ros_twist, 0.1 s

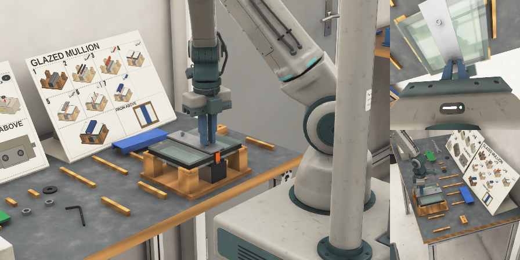R 462 -47 962, 0 0 -100, -22 -98 0, 12. Base. Camera -607 948 1558, 69 -62 -36, -67 -74 -3

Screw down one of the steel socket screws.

twist: {linear: {x: 0.030, y: 0.026, z: 0.000}, angular: {x: -0.02, y: -0.01, z: 0.11}}
gripper: {position: 0.011}
cmd_vel: {linear: {x: -0.001, y: 0.000}, angular: {z: 0.01}}
